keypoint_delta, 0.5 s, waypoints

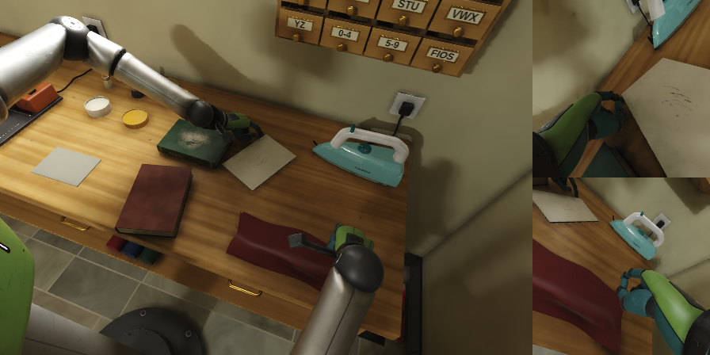R 190 614 256, 0 100 0, 40 0 91, 0, tips 33 78 94, 28 110 121, 5 40 64, -10 38 59, -22 38 55. L -37 696 693, 14 98 11, -77 17 -61, 0, tips 33 -78 94, 29 -110 121, 6 -40 64, -10 -38 58, -22 -38 54. Camera 696, 4 79 61, 100 -6 0

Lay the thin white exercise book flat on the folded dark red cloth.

R500500500t500500500i500500500m500499501r500500500l500500500 L557502466501499501501499501t500500501i500499500m500500500r500499500l501500500
